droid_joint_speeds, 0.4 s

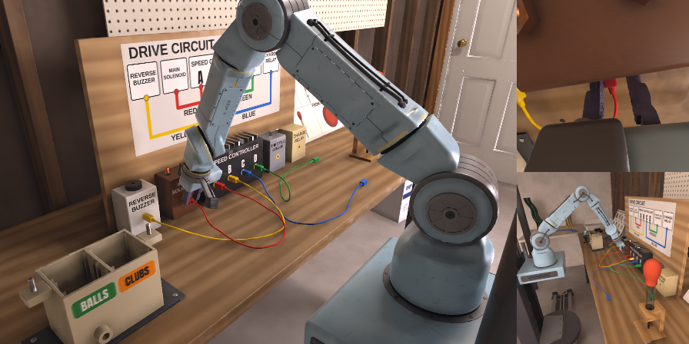R joints -12 46 -8 105 24 5 -18, 649 59 58, 42 0 -91, 0 -100 0, 24. Torso joints 531. Camera -63 600 523, 60 -69 -41, -75 -66 0

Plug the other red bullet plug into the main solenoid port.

[-0.13, -0.16, -0.16, 0.11, 0.02, 0.09, 0.07, 0.67, 0.000]
